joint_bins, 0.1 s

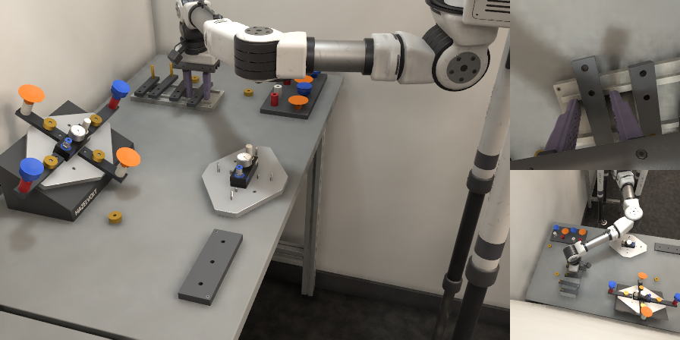R joints -22 91 94 75 -92 -86 36, 831 -167 894, 0 -1 -100, 100 2 0, 36. Torso joints 655. Base. Camera 289 1085 1573, 25 -79 -56, -96 -29 -1

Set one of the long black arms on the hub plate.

128 128 128 128 128 128 128 1 128 128 128 128
